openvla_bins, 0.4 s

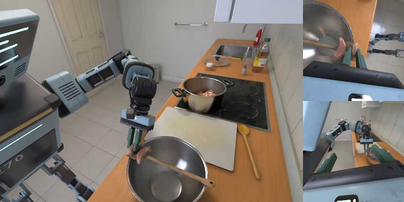R -337 90 287, 54 -36 76, 83 5 -56, 110. L -66 159 542, -19 97 13, -88 -23 42, 15. Camera 579, -5 -83 -55

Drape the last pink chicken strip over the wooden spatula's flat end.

128 128 128 128 128 128 255 128 131 129 128 128 128 34
